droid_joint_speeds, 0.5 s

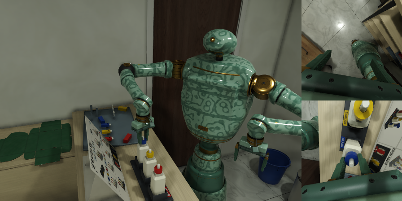R joints 99 44 -108 106 116 -90 10, 445 -204 1019, 0 0 -100, 98 -20 0, 33. L joints 46 74 -61 143 103 -108 101, 269 282 991, 0 0 -100, 0 -100 0, 110. Torso joints 409. Base. Camera 1215 376 1694, -74 -52 -42, -58 82 1

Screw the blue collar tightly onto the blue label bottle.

[0.19, -0.07, -0.28, 0.00, 0.01, 0.25, 1.88, 1.00, -0.02, 0.00, -0.01, -0.01, -0.03, 0.01, -0.01, 0.00, 0.006, 0.000, 0.000, 0.000]
